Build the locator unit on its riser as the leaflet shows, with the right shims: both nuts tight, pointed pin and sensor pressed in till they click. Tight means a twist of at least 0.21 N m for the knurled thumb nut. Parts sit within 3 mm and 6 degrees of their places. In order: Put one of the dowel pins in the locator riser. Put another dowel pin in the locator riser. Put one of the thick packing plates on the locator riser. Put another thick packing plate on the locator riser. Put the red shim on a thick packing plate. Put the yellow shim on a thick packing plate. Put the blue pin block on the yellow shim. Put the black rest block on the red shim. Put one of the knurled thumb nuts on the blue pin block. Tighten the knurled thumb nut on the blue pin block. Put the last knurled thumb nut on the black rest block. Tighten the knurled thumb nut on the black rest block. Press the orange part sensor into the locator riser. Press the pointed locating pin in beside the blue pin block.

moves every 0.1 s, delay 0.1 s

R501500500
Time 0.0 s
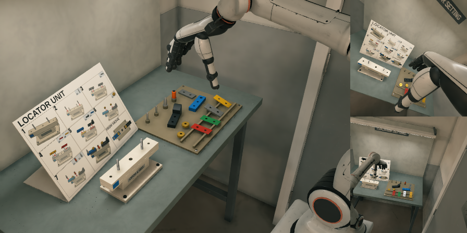C536 R510634484500600500423500564136t521485675i530648677m506649678r482650673l460647646e611590396

Ri499500500m500498500
Ri497500500m500473498r500485502l500497502
Ri494500500m501437479r501441491l502469509
R500499500i493500499m502423446r502417458l509424494
Rm503446440r503431425l510415454
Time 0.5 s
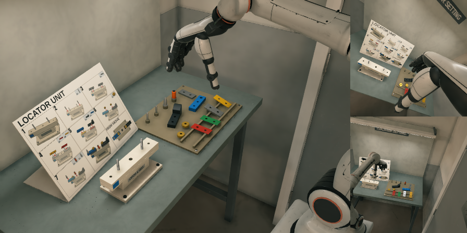C536 R510634484500600500423500564126t521485675i527648677m506616673r482625674l461637651e611590396

Rm502478458r502470435l506447436
Rm501496484r501494467l501487452
Rm500499491r501500492l500501479
Ri500501500m500500493r501500497l501501493
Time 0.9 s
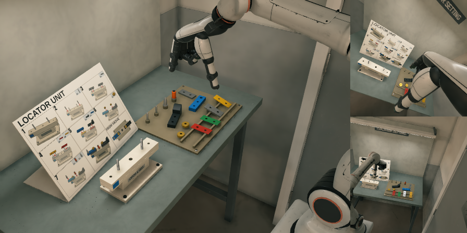C536 R510633484500600500424500564097t521484675i522643678m509562612r485557597l469554593e611590396

R496500508t500506501i500496500m500500495l501500496
R487500521501500500500t500511501i500490500
R480502532502500499500t500513501i500488500
R476505538503501498500t500513500i500489499
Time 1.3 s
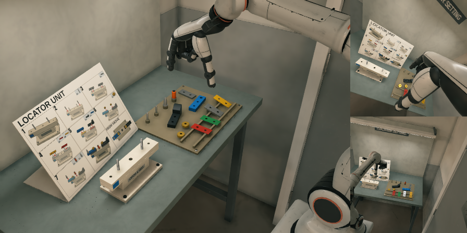C536 R506634490500600501423500564084t522493676i522635678m509562605r486557594l470555585e604589402

R474508541503501499500t500512500i500488500
R473511542504501499500t499512500i499488500
R474514541504501499500t500513500i500487500
R474516539504501499500t500512500i500488500
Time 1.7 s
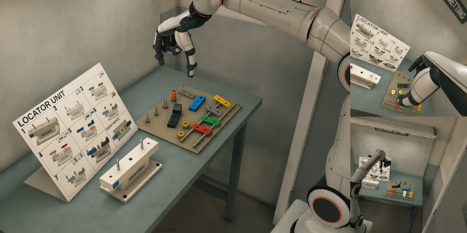C536 R495638508504600504424500565061t521509677i521619678m509562605r486557594l470555585e590590416

R475521537505501499500t500511500i500488500
R476525535505501500500t500510500i500488500
R478529533504501500500t500510500i500488500
R481533531505501499500t500510500i500488500
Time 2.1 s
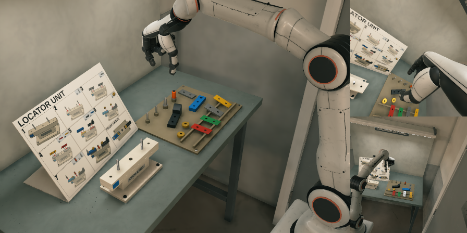C536 R485646522506599508425500566041t521521677i522606678m509562605r486557594l470555585e581593426

R483538528505501499500t500510500i500490500
R484540524505501500500t500510500i499495500
R486542520505501500500t500506500i499499500
R487544517505501499500t501508498i501489497m500500498r500500498l501501498
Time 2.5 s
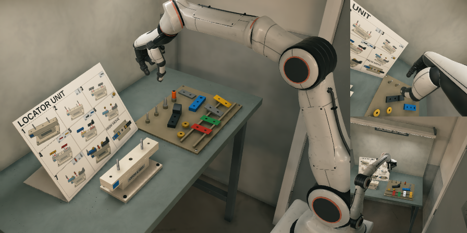C536 R477662535509599512426498567023t521534677i522594678m509562605r486557594l470555585e572599435

R489546515504501499500t500501500i500498500m500500501r499500500l500500499
R490547513504501499500t500503500m500500501
R492547510504501499500t499498501i499504501r500500501l500500501
R494547507504500499500t501511498i502489497m500500498r500501498l501501498
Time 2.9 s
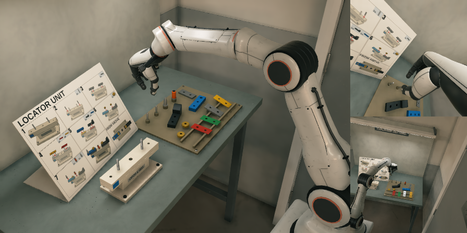C536 R471685543513598517427497568016t522539676i522591678m509562605r486557593l469555584e563605442

R496543504504500499500t500502500i500501500m500501500r500500501l501500500
R498535502t500506499i500496499m500500499r500500499l500500499
R500521501503500500500t499496501i498507501m500500501r500500501l500500501
R502508500i499504501r500500501
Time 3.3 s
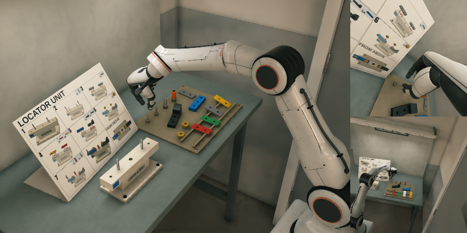C536 R470701545514597520427496569010t522544676i522588677m509562605r486557593l470555584e560609445

R501500499501500501500
hold
hold
hold
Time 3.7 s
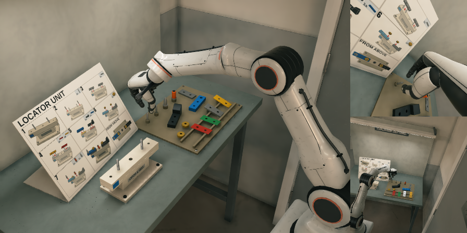C536 R470703545514597522427495569015t521541676i522592678m509562605r486557594l469556584e560609445

hold
R502498499
hold
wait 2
R501505501
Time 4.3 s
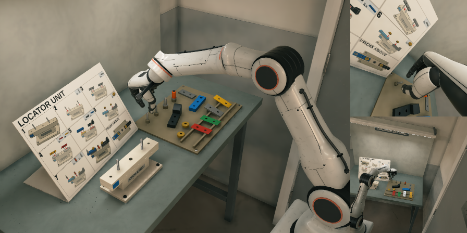C536 R470703545514597522427495569015t521541676i522592678m509562605r486557594l469556584e560608444

R501511502
R501517501
R501517500
R501513499
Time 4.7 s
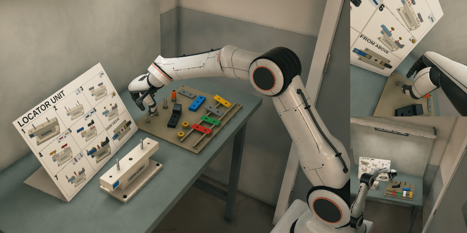C536 R470709546514597522427495569015t521541676i522592678m509562605r486557594l469556584e559610446

R501506500500500500500
hold
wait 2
Rt500505500i500495500
hold
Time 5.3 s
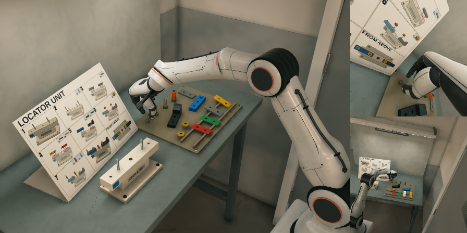C536 R470711546514597522427495569015t521541676i522592678m509562605r486557594l469556584e558611446

Rt500505500i500494500
Rt500504500i500494500
Rt500503500i501494500
Rt500504500i501494500
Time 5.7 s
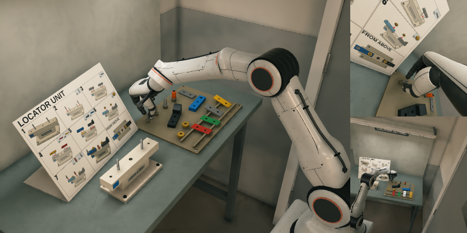C536 R470711546514597522427495569004t521547676i522584679m509562605r486557594l469556584e558611446

Rt500504500i501494500
Rt500504500i501494500
Rt500504500i501494500
Rt500501500i500497499
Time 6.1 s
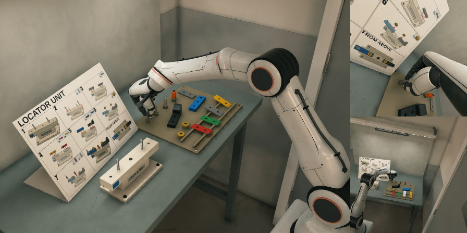C536 R470711546514597522427495569000t521551677i523578679m509562605r486557594l469556584e558611446

Rt501505498i501493497m500500498r500500498l501500499
Rt501510497i501490496m500499495r500500496l501500496
Rt502512496i502490496r500500496
Ri502489496m500500495r500500496l501501496
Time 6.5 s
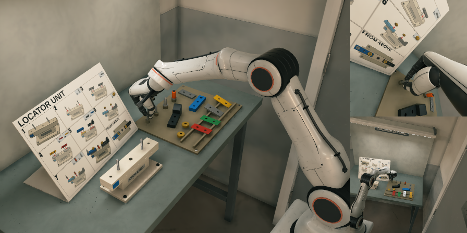C536 R470711546514597522427495569000t521552676i523576678m509562603r486557592l470556583e558611446

R501498500t501511497m500500495r500500496l501501496
R501496500r500501496
R501493500m500500496r500501496l500501497
R500491499m500500496r500501496l500501497
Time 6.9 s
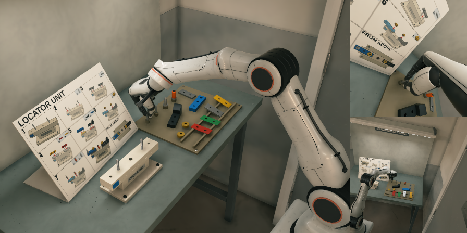C536 R470711546514597522427495569000t521553676i523576678m509561597r486557587l470557578e558611446

R500490499
R501489500t502511497m500501496r499501496l500501497
R501488500
R501486500
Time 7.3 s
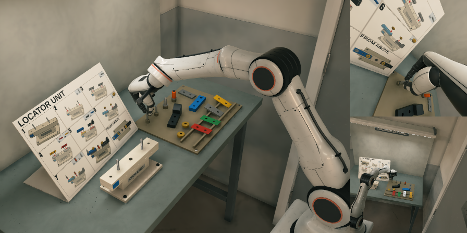C536 R470707546514597522427495569000t521553676i523576678m509562591r486558581l469558574e559610445

R500488500m500502498r500502499l500501499
R501494500
hold
Rr499502499
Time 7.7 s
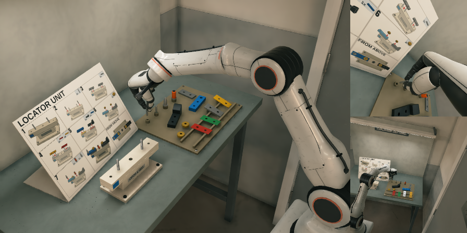C536 R470703546514597522427495569000t521553676i523576678m509564589r486559580l469560572e559609445

hold
R502492494
R503478483
R504470471
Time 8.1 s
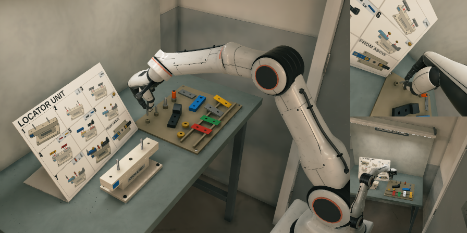C536 R470701545514597522427495569000t521553676i523576678m509565589r485561579l469560572e560608444

R505474460
R505482454500501499500
R505487452
R505490452500500499500
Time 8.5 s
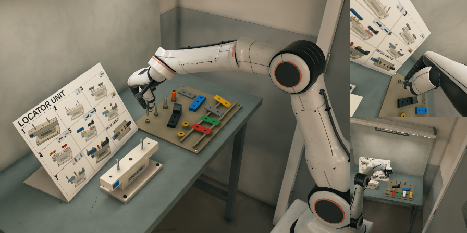C536 R472691527514596523428494569000t521553676i523576678m509565589r485561579l469560572e567600433

R505492451
R505493449
R505494449500500499500
R505496454
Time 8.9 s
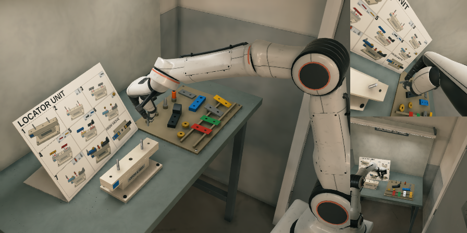C536 R474688506514596524428493569000t521553676i523576678m509565589r485561579l469560572e575594422

R504498462
R503502472
R502506483
R501507491
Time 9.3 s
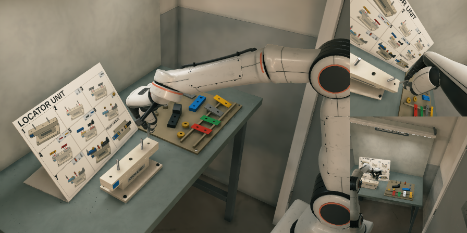C536 R475688492514596525428493569000t521553676i524576678m509565589r485561579l469560572e581591415

hold
hold
hold
R501502500
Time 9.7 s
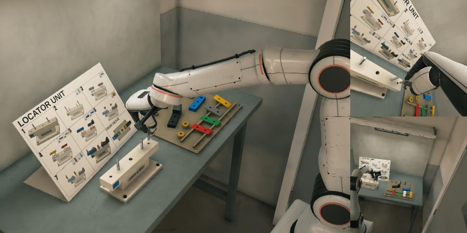C536 R475689490515596524428494569000t521553676i523576678m509565589r485561579l469560572e581591415

R501505501
R501506501t503511497
R501504501
hold
